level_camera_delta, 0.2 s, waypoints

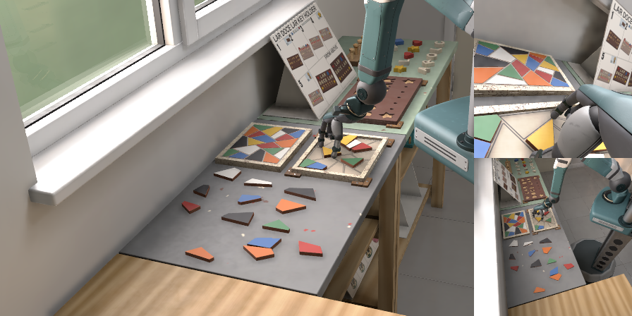R 187 841 1733, -25 96 -9, -36 -1 93, 40, tips 16 9 125, 15 83 126, 6 44 69. Base. Camera 866, -4 44 90, 100 8 0

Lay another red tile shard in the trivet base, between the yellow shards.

R500494500500500500501t500500500i500500500m500500501 B500500500
